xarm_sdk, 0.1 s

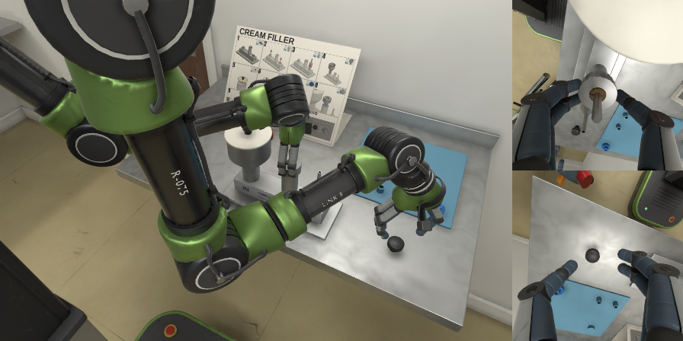R 400 -496 124, 0 0 -100, -41 91 0, 58, tips 0 -38 146, 12 37 146, -12 37 146. L 448 -218 161, -2 -1 -100, 98 20 -2, 44, tips 0 32 145, 12 -30 146, -12 -28 146. Base. Camera -115 -448 754, 61 35 -71, 47 -88 -4
right.set_servo_cartesian([399.7, -496.4, 123.6, 180.0, 0.1, -155.9])
right.set_gripper_position(392)
right.move_thumb(0.0, -38.4, 145.7)
right.move_index(11.5, 36.8, 146.4)
right.move_middle(-11.5, 37.0, 146.2)
left.set_servo_cartesian([447.9, -218.1, 161.3, -179.0, 0.2, 101.3])
left.set_gripper_position(294)
left.move_thumb(0.0, 31.8, 144.8)
left.move_index(11.5, -29.9, 145.9)
left.move_middle(-11.5, -28.0, 145.9)
base.move(0.0, 0.0, 0.0)

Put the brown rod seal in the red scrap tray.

right.set_servo_cartesian([399.1, -496.3, 123.8, 180.0, 0.1, -155.9])
right.set_gripper_position(394)
right.move_thumb(0.0, -38.4, 145.8)
right.move_index(11.5, 37.1, 146.4)
right.move_middle(-11.5, 36.7, 146.2)
left.set_servo_cartesian([447.1, -218.3, 162.5, -180.0, -0.1, 131.8])
left.set_gripper_position(199)
left.move_thumb(0.0, 24.8, 142.8)
left.move_index(11.5, -24.9, 144.9)
left.move_middle(-11.5, -24.0, 144.9)
